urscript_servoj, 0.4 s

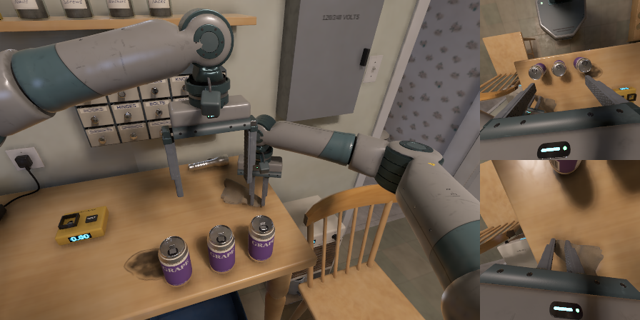R joints 80 39 -82 86 81 -91 71, 681 -260 906, 0 0 -100, 41 91 0, 25. L joints 104 4 -78 92 105 -102 91, 514 -94 1155, 0 0 -100, 0 100 0, 128. Torso joints 713. Camera 142 -29 1458, 79 -25 -56, -30 -95 0
servoj([1.3878, 0.6743, -1.4312, 1.4996, 1.4201, -1.5798, 1.2365]) # right
rq_move(206) # right
servoj([1.8180, 0.0676, -1.3684, 1.6124, 1.8291, -1.7738, 1.5957]) # left
rq_move(0) # left
set_torso([0.713])

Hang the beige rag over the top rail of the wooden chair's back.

servoj([1.3909, 0.6764, -1.4451, 1.5090, 1.4267, -1.5699, 1.3532]) # right
